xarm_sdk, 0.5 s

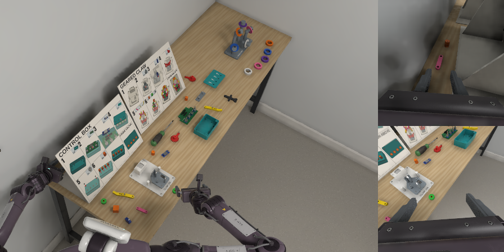R 459 -389 150, 71 -3 -71, -4 -100 0, 110. L 717 164 31, 74 -45 -50, -52 -86 0, 41. Base. Camera -311 -31 1674, 57 -22 -79, -19 -97 13
right.set_servo_cartesian([459.5, -388.8, 149.7, -179.7, -45.0, -2.7])
right.set_gripper_position(850)
left.set_servo_cartesian([716.9, 163.9, 31.2, -179.7, -59.8, -31.3])
left.set_gripper_position(317)
base.move(0.0, 0.0, 0.0)

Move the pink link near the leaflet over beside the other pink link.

right.set_servo_cartesian([460.0, -389.0, 149.4, -179.7, -45.0, -2.7])
left.set_servo_cartesian([743.9, 145.5, 22.3, -179.8, -59.8, -31.3])
base.move(0.1, 0.0, 0.0)
